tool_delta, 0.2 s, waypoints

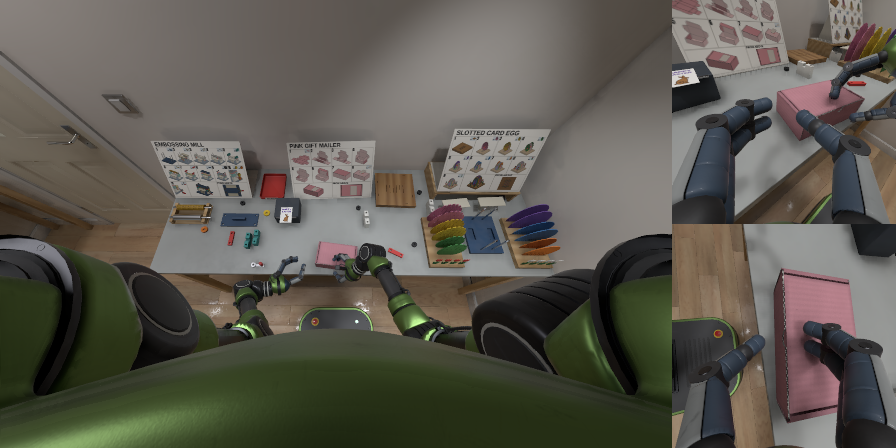R 2 976 259, -55 77 32, 10 -32 94, 42, tips 0 -30 145, 12 29 146, -12 30 147. L -159 935 261, 60 22 77, 78 1 -62, 26, tips 0 22 146, 12 -21 146, -12 -21 147. Base. Head 0 64. Camera 1048, 0 90 43, 100 0 0

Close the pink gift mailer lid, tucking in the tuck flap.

R499499502500500500498t500500500i500500500m500497500 L500500500500500500501t500500500i500500500m500500500 B500500500 E500500
